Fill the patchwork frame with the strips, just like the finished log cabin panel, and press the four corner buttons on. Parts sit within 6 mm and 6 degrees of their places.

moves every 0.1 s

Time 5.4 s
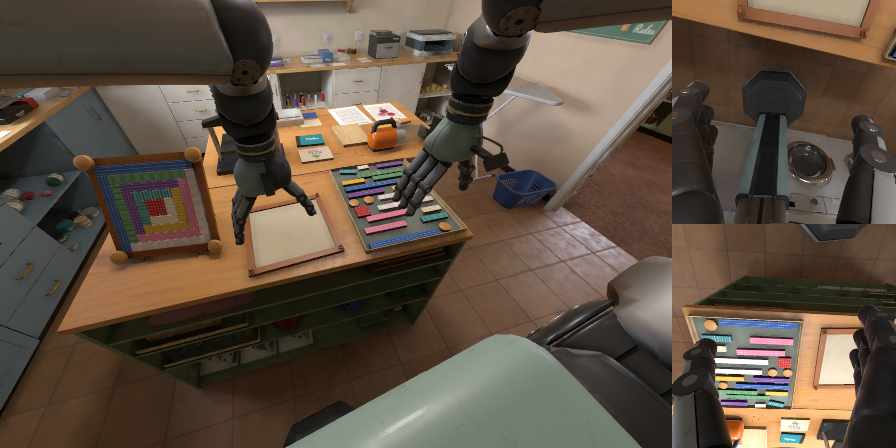C546 R551572343500600500408500462126t500425645i523574647m500574647r477574647e605489290 L471582335500600500592500538126t500576645i523426647m500426647r477426647e423498278 E477546

R500500499 L500500499
R500498499 L500498499
R499493498e500492500 L499493498e500492500
R499485498e500484501 L499485498e499484500
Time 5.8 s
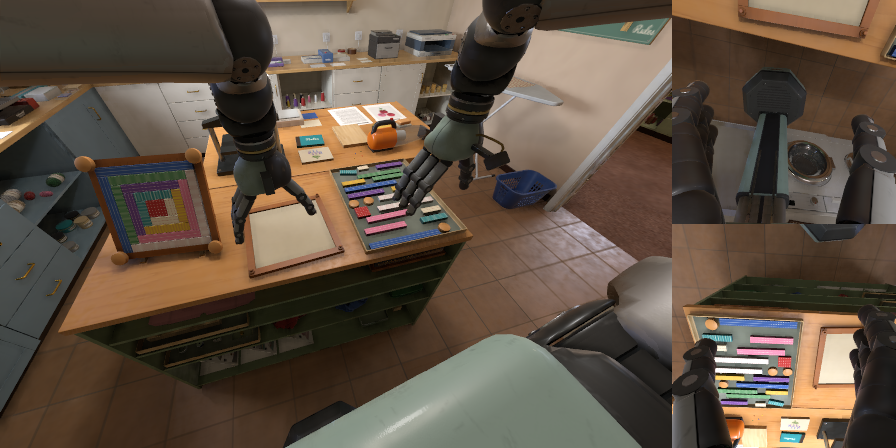C546 R551571343500600500408500462126t500425645i523574647m500574647r477574647e605490290 L471581335500600499592500538126t500576645i523426647m500426647r477426647e424499278 E477546

R499478498e500478500 L499478498e500479500
R500474498e498477498 L500475498e501477499
R500476499e499478499 L500477499e501478499
R500479499e499479500 L500479499e501479500
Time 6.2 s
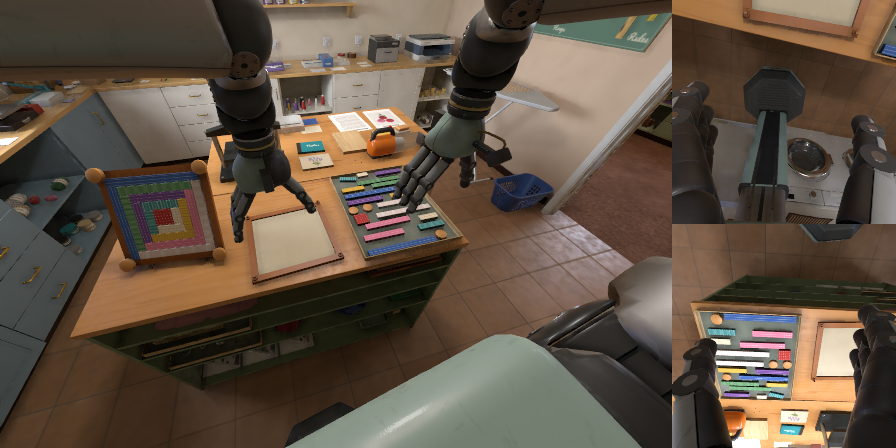C546 R551570343500600500408500462126t500425645i523574647m500574647r477574647e604490290 L471580335500600500592500538126t500576645i523426647m500426647r477426647e424499278 E477546

R500481499e500480501 L500481499e500480501
R499480498e500479500 L499480499e500479500
R499480498e500479500 L499480498e499480500
R500480498e500479500 L500480498e499480500
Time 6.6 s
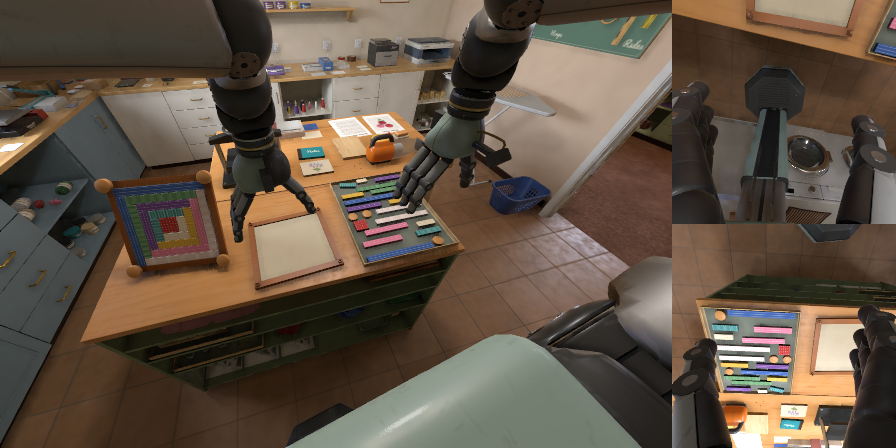C546 R551570343500600500408500462126t500425645i523574647m500574647r477574647e604489290 L471580335500600500592500538126t500576645i523426647m500426647r477426647e424499278 E477546

R500480498e500480501 L500481498e500480501
R500483499e501481502 L500484499e499481501
R500491499e501486503 L499490499e498487502
hold
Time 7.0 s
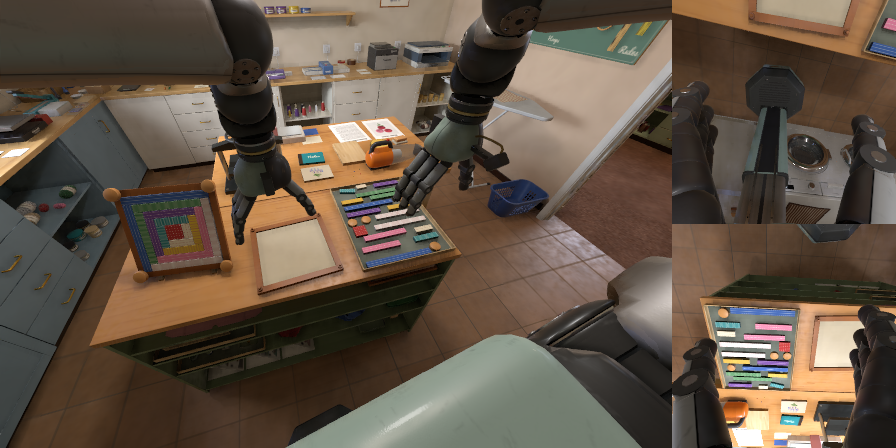C546 R552571343500600500408500462126t500425645i523574647m500574647r477574647e605489290 L471582335500600500592500538126t500576645i523426647m500426647r477426647e423498279 E477546

R499500499
hold
hold
L500500498
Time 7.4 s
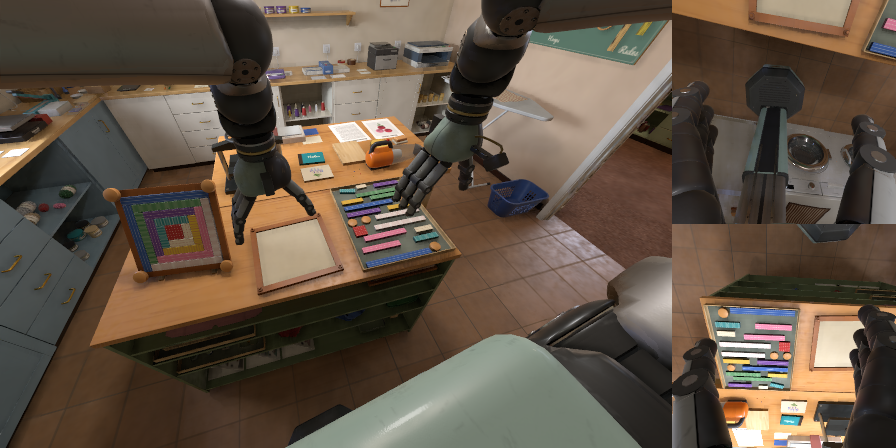C546 R552572343500600500408500462126t500425645i523574647m500574647r477574647e605489290 L471582335500600500592500538126t500576645i523426647m500426647r477426647e423498278 E477546

B501499499
B504496494
B509490488
B515484481
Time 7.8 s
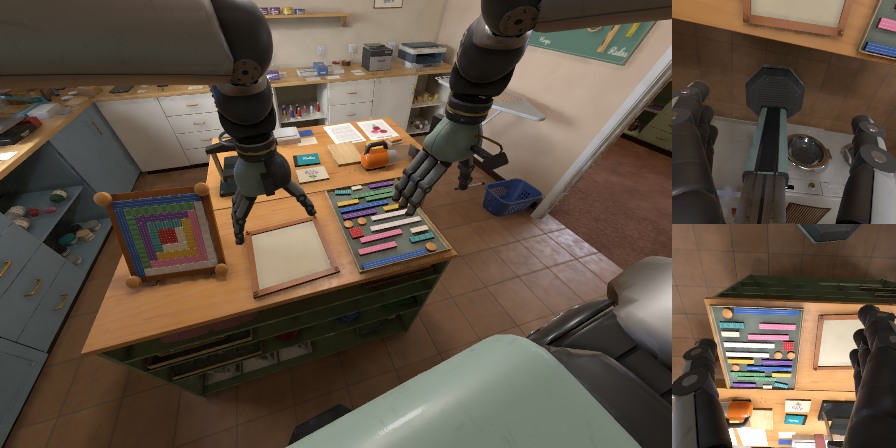C546 R552571344500600500408500462126t500425645i523574647m500574647r477574647e604489291 L471582336500600500592500538126t500576645i523426647m500426647r477426647e423499278 E477546

B520479474
B524474467
B528469461
B532464456
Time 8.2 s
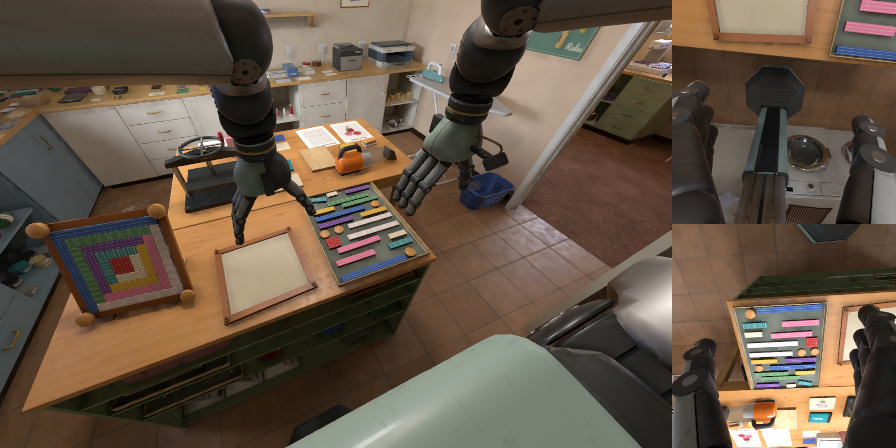C546 R552571344500600500408500462126t500425645i523574647m500574647r477574647e603489290 L471582336500600500592500538126t500576645i523426647m500426647r477426647e422499275 E477546

B536460451
B538456447
B541452442
B543449439
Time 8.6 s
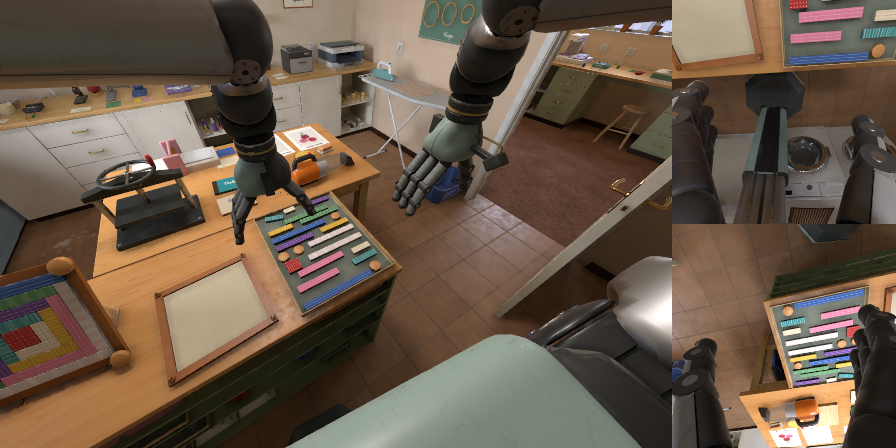C546 R552571343500600500408500462126t500425645i523574647m500574647r477574647e602489289 L471582336500600500592500538126t500576645i523426647m500426647r477426647e421499273 E477546

B545448437
B546447436
R500500497 B547446434
B547445433
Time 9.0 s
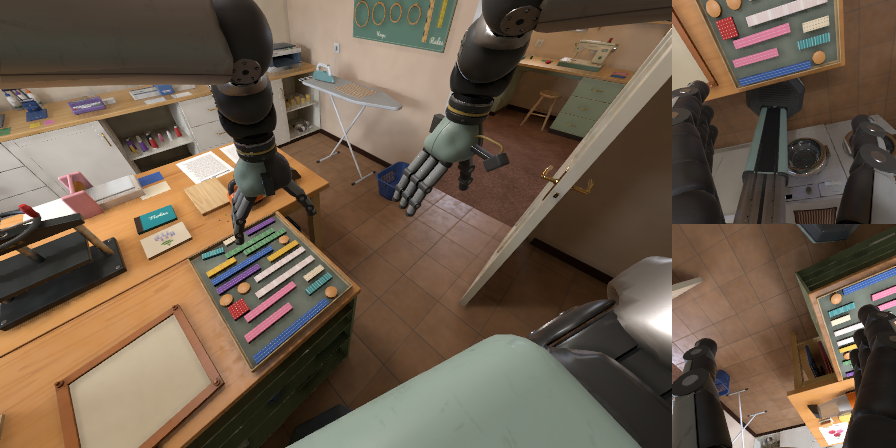C546 R552571343500600500408500462126t500425645i523574647m500574647r477574647e602489289 L471582335500600499592500538126t500576645i523426647m500426647r477426647e421498273 E477546

B546446434
B546447436
B545448437
B542451441
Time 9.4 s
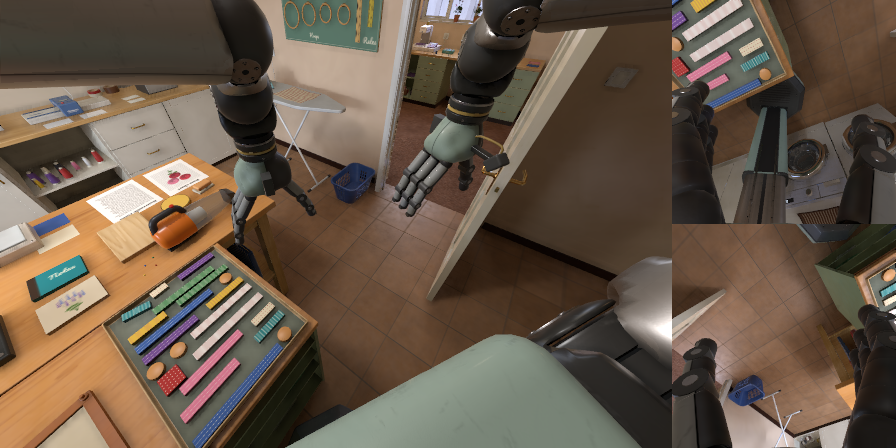C546 R552572343500600500408500462126t500425645i523574647m500574647r477574647e602489289 L471582335500600499592500538126t500576645i523426647m500426647r477426647e421498273 E477546

B540454444
B537457448
B534462453
B531466457
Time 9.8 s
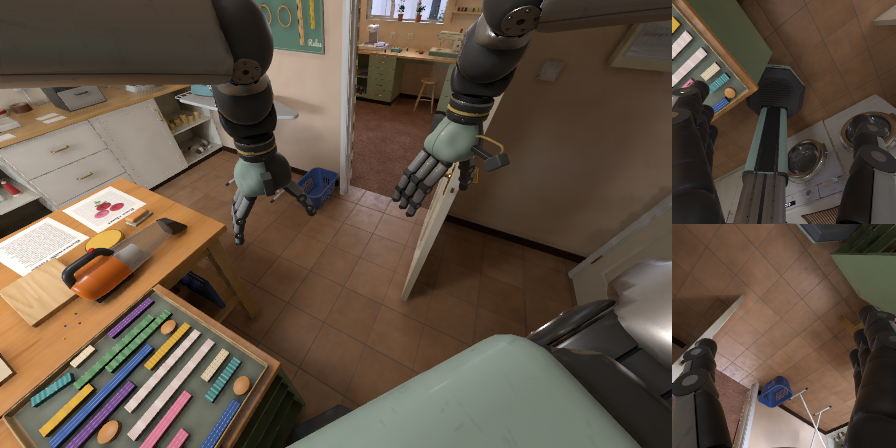C546 R552572343500600500408500462126t500425645i523574647m500574647r477574647e605489290 L471582335500600499592500538126t500576645i523426647m500426647r477426647e423498278 E477546

B526471464
B522476470
B518481476
B513486483
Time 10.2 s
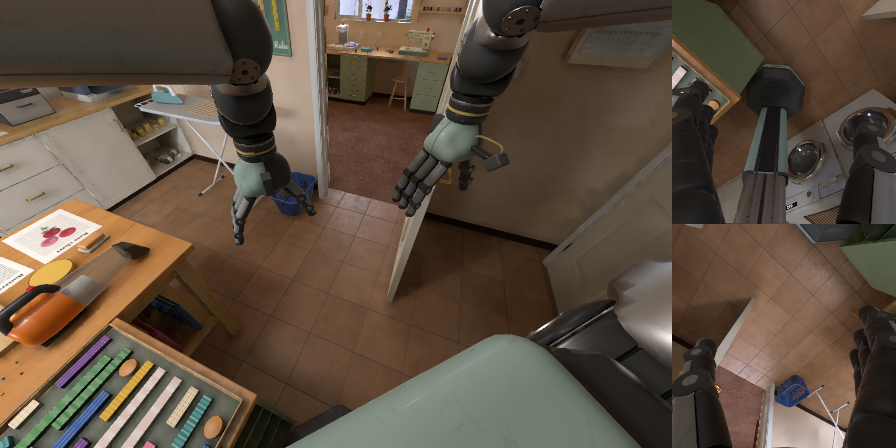C546 R551572343500600500408500462126t500425645i523574647m500574647r477574647e604489289 L471582335500600499592501538126t500576645i523426647m500426647r477426647e422498276 E477546

B507492490
hold
hold
hold
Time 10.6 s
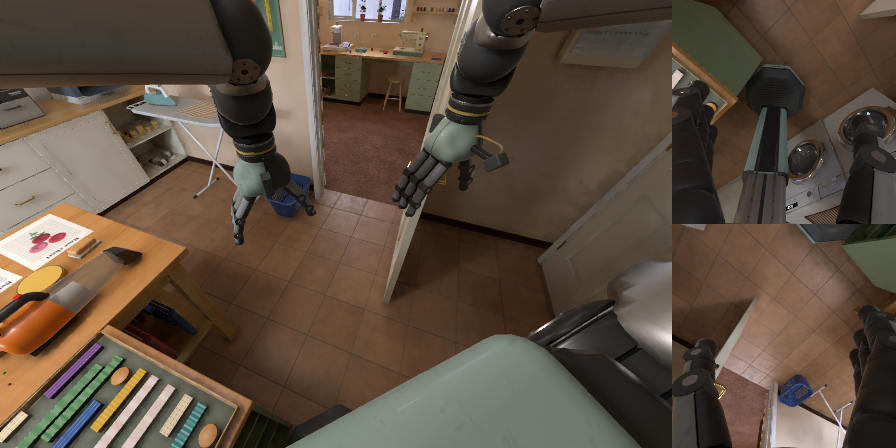C546 R551571343500600500408500462126t500425645i523574647m500574647r477574647e605489290 L471582335500600500592500538126t500576645i523426647m500426647r477426647e423498279 E477546

hold
hold
hold
hold
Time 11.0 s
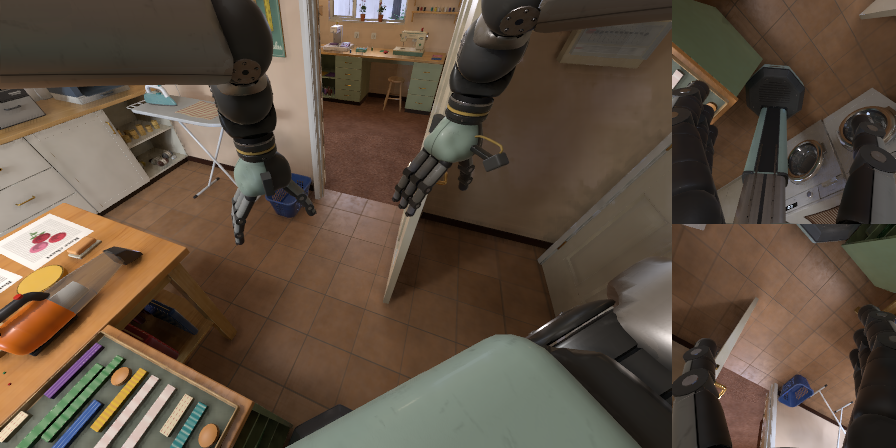C546 R551572343500600500408500462126t500425645i523574647m500574647r477574647e605489290 L471582335500600499592500538126t500576645i523426647m500426647r477426647e423498278 E477546

hold
hold
hold
E503500
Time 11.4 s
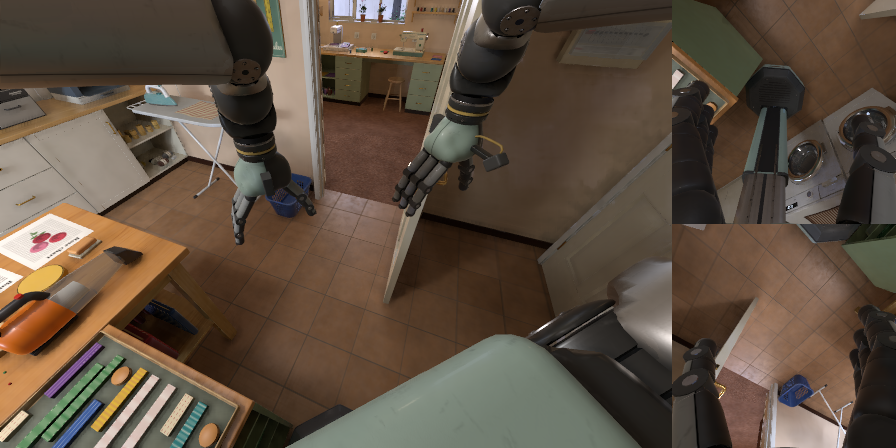C546 R552572343500600500408500462126t500425645i523574647m500574647r477574647e605489290 L471582335500600500593500538126t500576645i523426647m500426647r477426647e423498279 E477546

E518501
E543503
E574505
E605507
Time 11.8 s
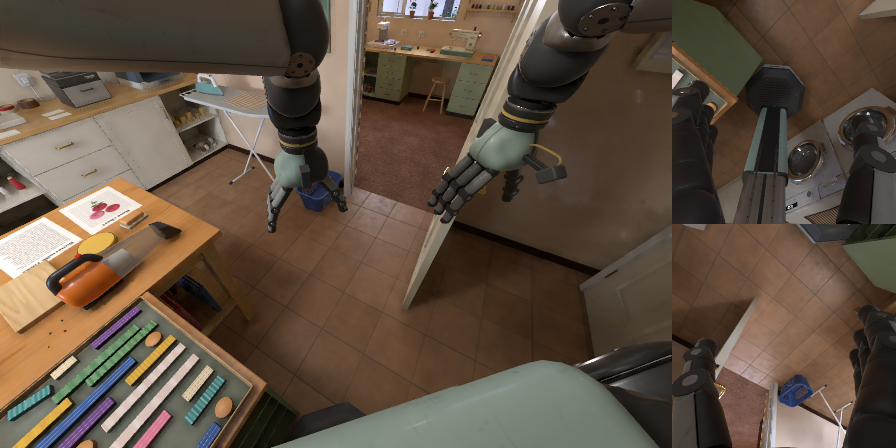C547 R568571335500600500403500476126t500425645i523574647m500574647r477574647e612489274 L487582339500600500597500524126t500576645i523426647m500426647r477426647e431498290 E486547

E630509
E649511
E658511
E659511
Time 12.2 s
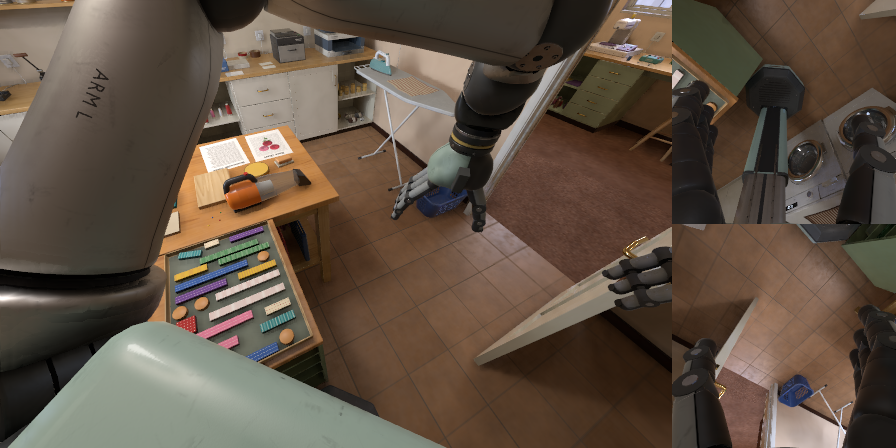C550 R618570270500600500410500543126t500425645i523574647m500574647r477574647e614488194 L559581324500600500590500457126t500576645i523426647m500426647r477426647e484497321 E525549

E651510
E634509
E609508
E578506
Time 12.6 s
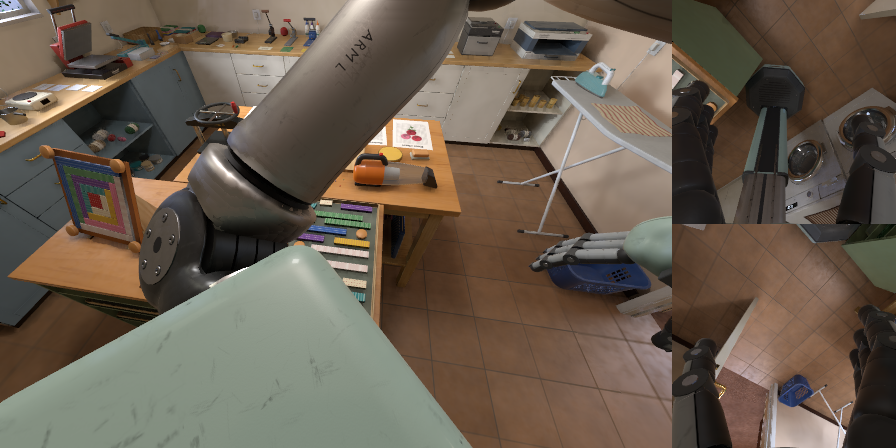C552 R620570202500600500447500585126t500425645i523574647m500574647r477574647e577487140 L599580279500600500553500415126t500576645i523426647m500426647r477426647e535497317 E557552

E545503
hold
hold
hold
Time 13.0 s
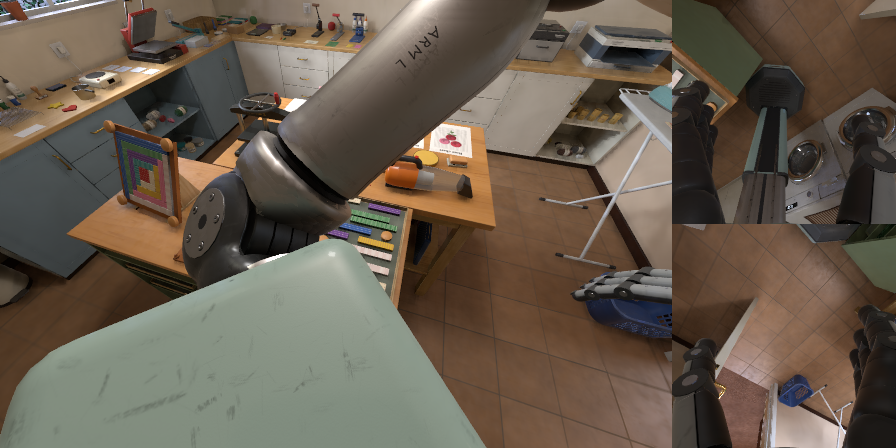C552 R616570189500600500456500590126t500425645i523574647m500574647r477574647e566487133 L603580269500600500544500410126t500576645i523426647m500426647r477426647e544497313 E564552

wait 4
L498501501
L498502502499499500500
L497503503498497500500
L497504505496496501500
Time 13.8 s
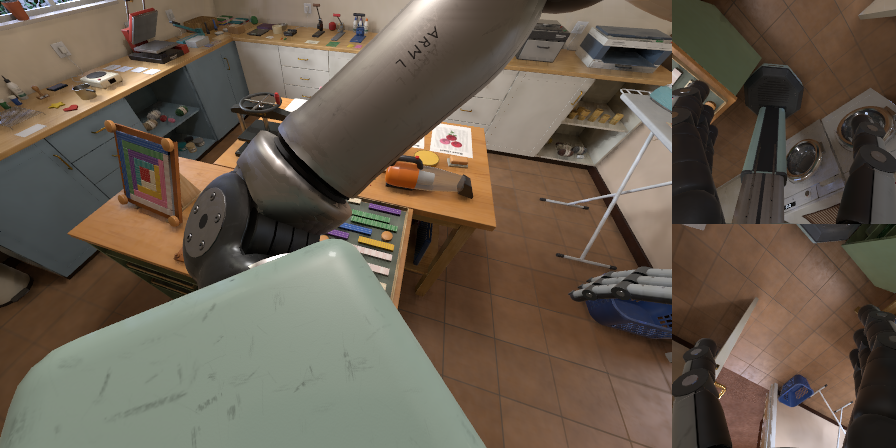C552 R616570189500600500456500590126t500425645i523574647m500574647r477574647e566487133 L603581269499600499545499411126t500576645i523426647m500426647r477426647e544497315 E564552

L496506507495495501500
L495508509494494501500e499514523
L495509511494492501500e499517527
L494510514493491501500e497519529
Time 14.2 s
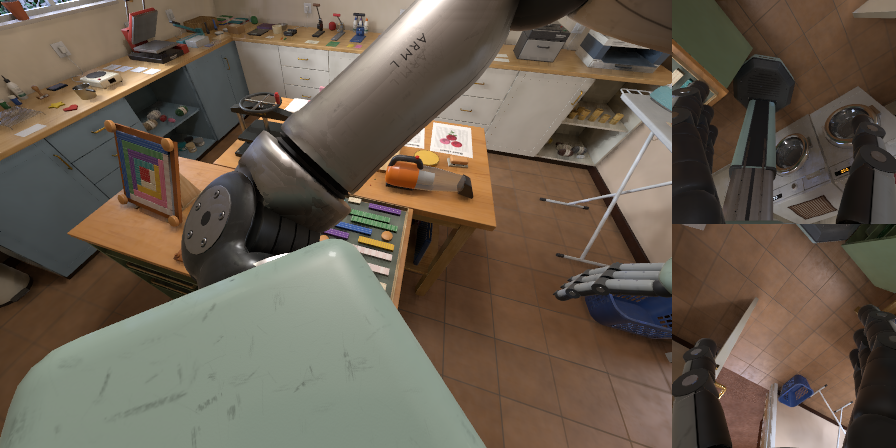C552 R616570189500600500456500590126t500425645i523574647m500574647r477574647e566487133 L602584273498600490554493416126t500576645i523426647m500426647r477426647e543503324 E564552

L493511515492489502500e494521532
L492513517491488502500e492524534
L491514520491487502500e489526536
L490516522491485503500e486530537
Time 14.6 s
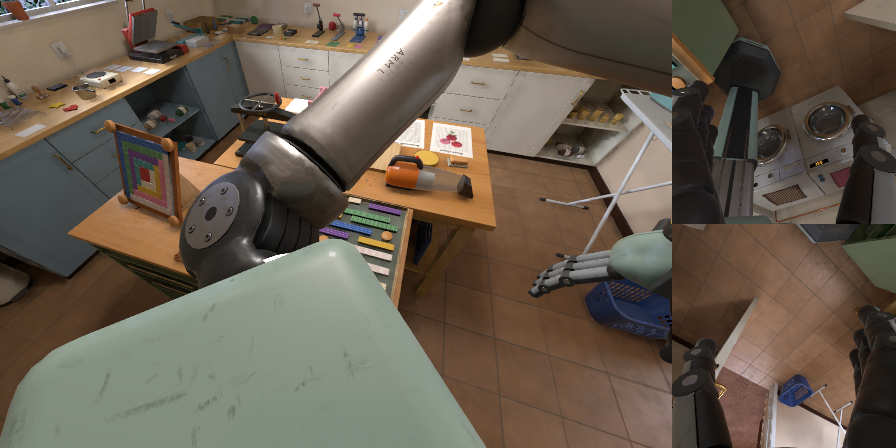C552 R616570189500600500456500590126t500425645i523574647m500574647r477574647e566487132 L600588279498598479566486426126t500576645i523426647m500426647r477426647e540513339 E564552

L488519524491483503500e482533538
L486520526491482503500e477535538
L484521529491481504500e473536536
L482523531492480505500e469536534
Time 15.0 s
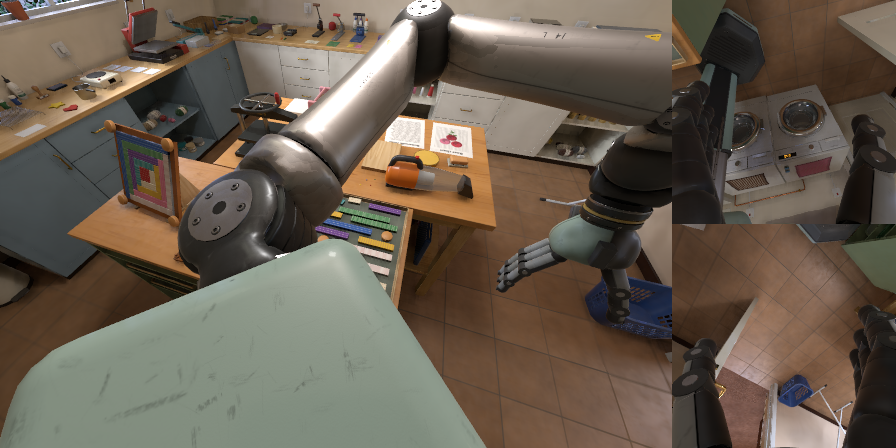C552 R616570189500600500456500590126t500425645i523574647m500574647r477574647e566487132 L594597291501593464585481452126t500576645i523426647m500426647r477426647e530528355 E564552

L480525533492479505500e464537532
L476526535493477505500e458538530
L473526536494476506500e455534525
L470527537495476506500e451532521
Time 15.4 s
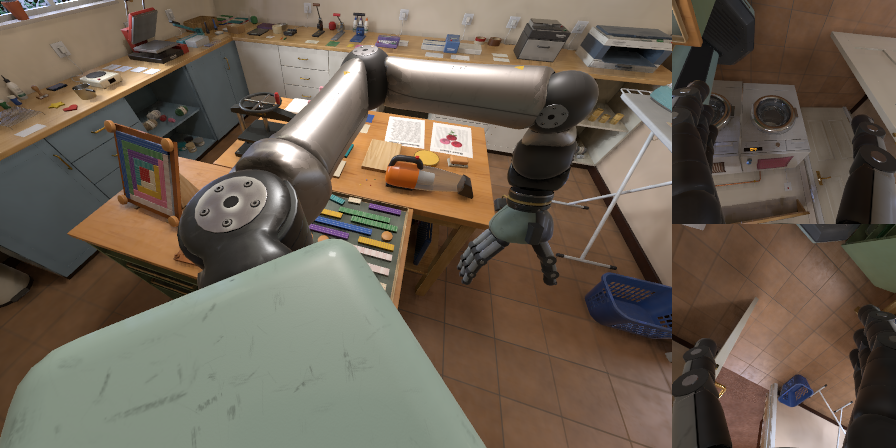C552 R616570189500600500456500590126t500425645i523574647m500574647r477574647e566487132 L585608306507589456598485485126t500576645i523426647m500426647r477426647e512543368 E564552

L466528537496476507500e449528518
L463528537498475507500e446521513
L460527537499475508500e445518508
L456525537500475508500e445515505
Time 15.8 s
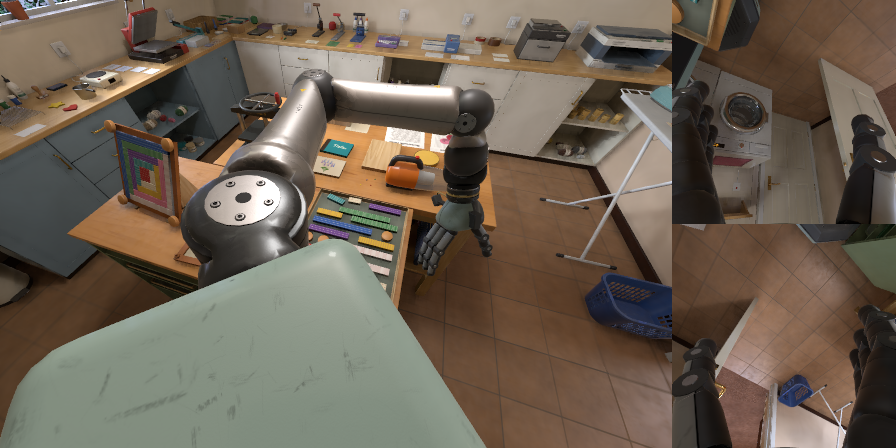C552 R616570189500600500456500590126t500425645i523574647m500574647r477574647e566487132 L572618320514589456598494518126t500576645i523426647m500426647r477426647e489554374 E564552

L453523536502476508500e445508501
L451521535503476509500e446502497
L451518532503477509500e450498494
L450515530504479509500e452495490
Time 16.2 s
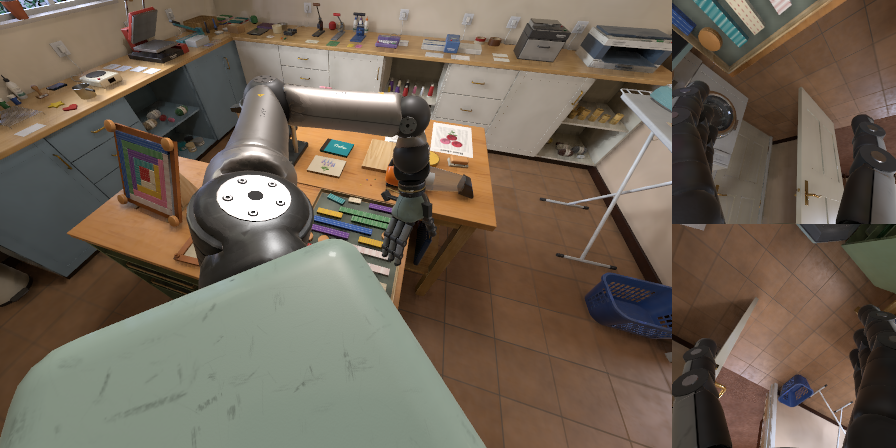C552 R616569189500600500456500590126t500425645i523574647m500574647r477574647e567487132 L549628338517592465583505556126t500576645i523426647m500426647r477426647e465555373 E564552

L449512528506480508500
L449509526507481508500
L452506523506482508500
L454503521506484508500
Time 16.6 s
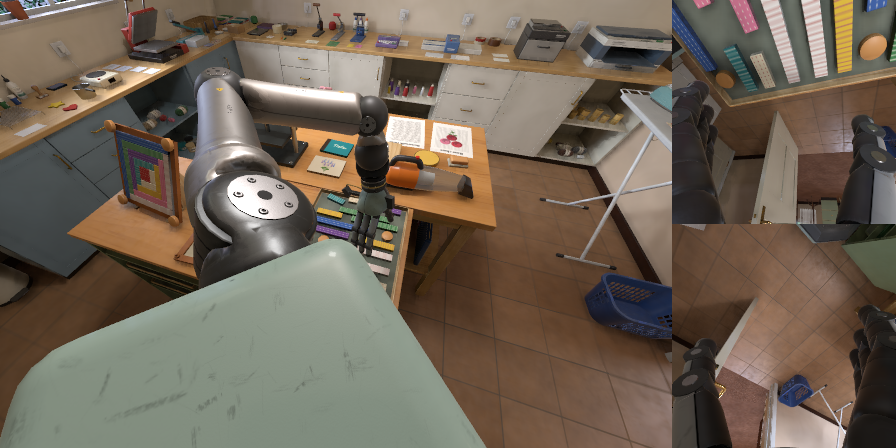C552 R616570189500600500456500590126t500425645i523574647m500574647r477574647e567487132 L530632349515596477565508576126t500576645i523426647m500426647r477426647e446549368 E564552

L457501518507486508500e475481486
L460499516507487508500e478479488
L463498514507488507500e482480488
L469496512506490505500e485482488
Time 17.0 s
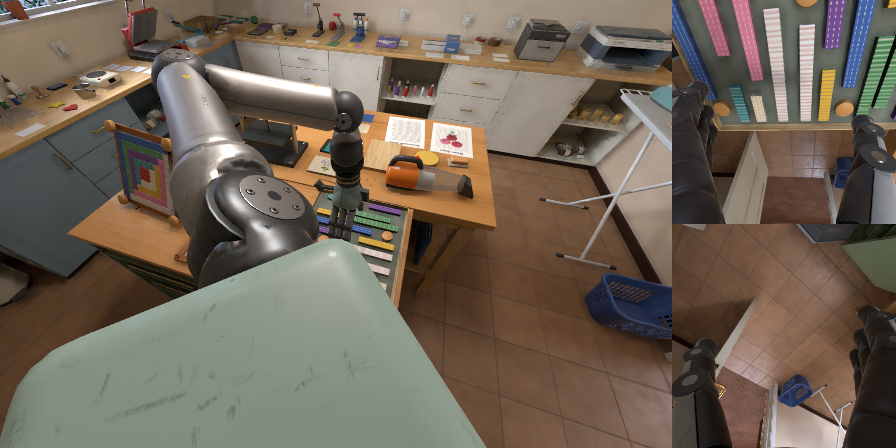C552 R616570189500600500456500590126t500425645i523574647m500574647r477574647e567487132 L510632358507599491544505590126t500576645i523426647m500426647r477426647e436541362 E564552

L473497510505492505500e487483490
L477497507505494504500
L483497506504495503500
L488497504503496503500
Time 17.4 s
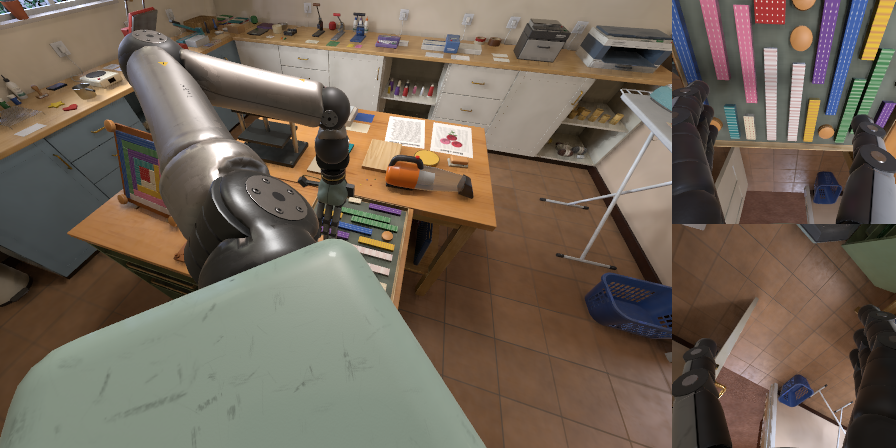C552 R616569189500600500456500590126t500425645i523574647m500574647r477574647e567487132 L501630362502600498534501594126t500576645i523426647m500426647r477426647e431534358 E564552

L492499502
L495500500
hold
hold
